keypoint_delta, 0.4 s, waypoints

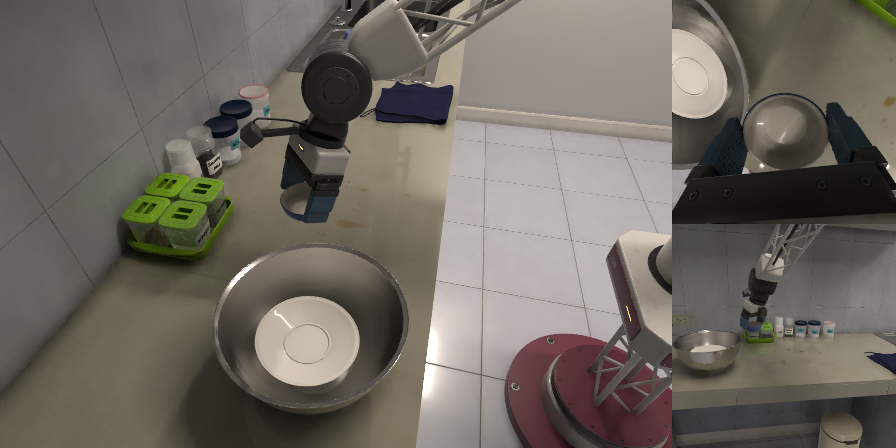R -60 418 516, -30 94 -15, -44 0 90, 83. Camera 592, -2 68 74, 100 2 0

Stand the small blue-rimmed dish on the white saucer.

R503506347513498501493498466
